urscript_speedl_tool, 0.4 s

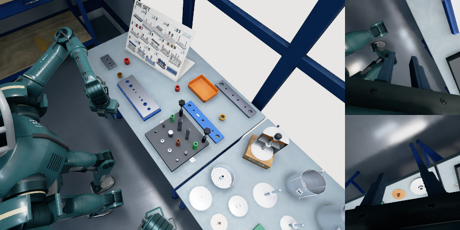R -31 752 -14, 0 100 0, -38 0 92, 62. L -285 834 443, 1 100 0, 99 -1 -13, 28. Base. Camera 1808, 0 88 48, 100 -1 0

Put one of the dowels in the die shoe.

speedl(in_tool([0.000, 0.000, 0.000, 0.00, 0.00, 0.00]), a=5) # right
rq_move(112) # right
speedl(in_tool([0.000, 0.000, 0.000, 0.00, 0.00, 0.00]), a=5) # left
rq_move(191) # left
set_base([0.168, -0.154, 0.250])
